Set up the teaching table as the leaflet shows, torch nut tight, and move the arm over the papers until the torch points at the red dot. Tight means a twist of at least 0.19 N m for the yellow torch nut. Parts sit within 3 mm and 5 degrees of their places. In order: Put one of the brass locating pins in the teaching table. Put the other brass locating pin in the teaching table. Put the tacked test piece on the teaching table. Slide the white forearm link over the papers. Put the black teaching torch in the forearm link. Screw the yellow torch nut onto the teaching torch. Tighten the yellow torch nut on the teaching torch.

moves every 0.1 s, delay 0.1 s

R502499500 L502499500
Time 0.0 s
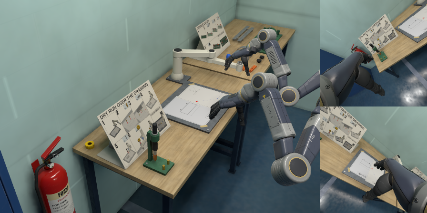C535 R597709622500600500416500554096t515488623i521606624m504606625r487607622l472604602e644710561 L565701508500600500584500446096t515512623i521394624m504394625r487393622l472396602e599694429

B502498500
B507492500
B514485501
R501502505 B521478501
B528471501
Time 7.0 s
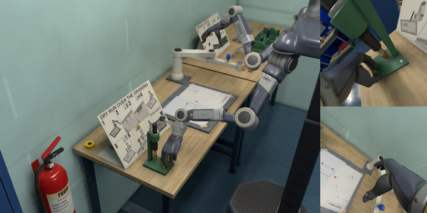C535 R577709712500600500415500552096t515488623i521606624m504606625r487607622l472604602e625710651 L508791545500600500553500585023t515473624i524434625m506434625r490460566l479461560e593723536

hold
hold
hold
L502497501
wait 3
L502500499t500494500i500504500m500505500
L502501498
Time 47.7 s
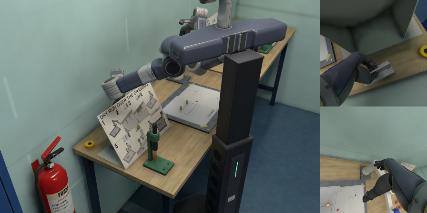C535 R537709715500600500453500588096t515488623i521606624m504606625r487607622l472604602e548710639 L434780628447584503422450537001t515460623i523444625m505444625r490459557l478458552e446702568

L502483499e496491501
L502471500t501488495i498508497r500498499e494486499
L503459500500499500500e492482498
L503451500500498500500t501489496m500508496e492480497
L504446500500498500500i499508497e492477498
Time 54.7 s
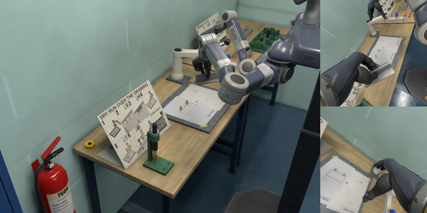C535 R565709691500600500415500552096t515488623i521606624m504606625r487607622l472604602e612710630 L555702598522597494530487406001t515461623i523445625m506445625r490456555l478459551e563663500

hold
hold
hold
hold
hold
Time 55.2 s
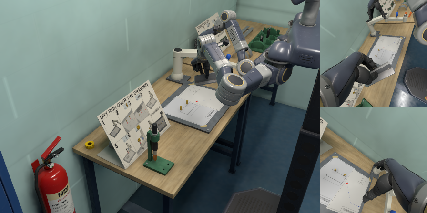C535 R564709690500600500415500552096t515488623i521606624m504606625r487607622l472604602e612710630 L554702598522597494530487406001t514461623i523445625m506445625r490456555l478459551e563663500

hold
hold
L500504506500498500500
L501510514501496501500
L500519523501494501500
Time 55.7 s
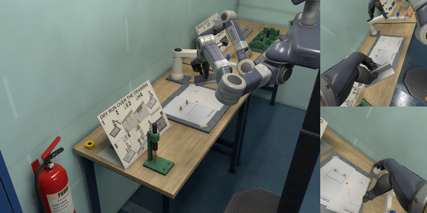C535 R564709690500600500415500552096t515488623i521606624m504606625r487607622l472604602e612710630 L553704599522597495532488406001t515461623i523445625m506445625r490456555l478459551e562663501

L497526531501492501500
L495530535501490502500e481504526
L495532537502489502500e481505530
L495533537502489502500e481508533
L496533536502489502500e482512535
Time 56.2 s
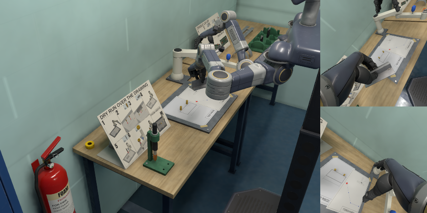C535 R564709691500600500415500552096t515488623i521606624m504606625r487607622l472604602e612710630 L551720617521598500547490413001t515461623i523445625m506445625r490456555l478459551e554666513

Re498500501 L496533536502489502500e485515537
L496532537502489502500e487520539
L495532537502489502500e490522541
L495533537502489502500e493524540
L495533537502489502500e496525540
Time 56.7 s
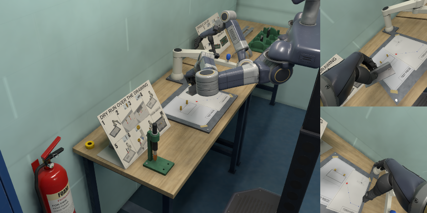C535 R564709691500600500415500552096t515488623i521606624m504606625r487607622l472604602e612710629 L547741639518598508566494425001t515461623i523445625m506445625r490456555l478459551e546678537

L495532537502489502500e500527541
L495532536502489502500e503525540
L495533536502489503500e507526541
L495535534502490503500e510526540
L496537531502490502500e513525538
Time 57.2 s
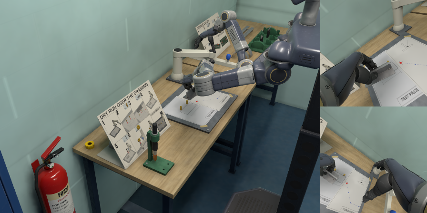C535 R564709691500600500415500552096t515488623i521606624m504606625r487607622l472604602e612710630 L545759657514598513578497437001t515461623i523445625m506445625r490456555l478459551e547689555

L496540524502492501500e515525532
L498541516501495501500e516524525
L499537507e513520516
L499529501501499501500i498508497m500507497e510515510
L499521498e507510506
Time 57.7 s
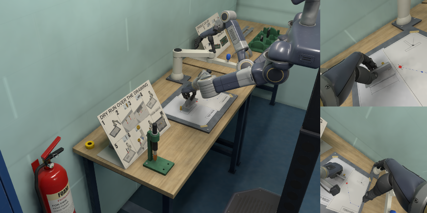C535 R564709691500600500415500552096t515488623i521606624m504606625r487607622l472604602e612710630 L544781667512598515583499445001t515461623i523445625m506445625r490456555l478459551e555702570

L501515499
L501507499
hold
hold
L501498499
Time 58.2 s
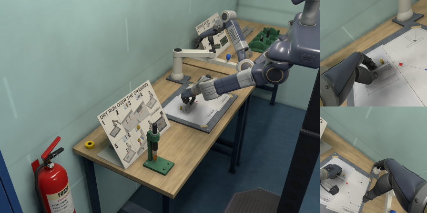C535 R564709691500600500415500552096t515488623i521606624m504606625r487607622l472604602e612710629 L543787667511598516583500445001t515462623i523445625m506445625r490456555l478459551e557705571

hold
L500498500500499501500
L499498500500498502500
L499499500500499502500
L499501500499499502500
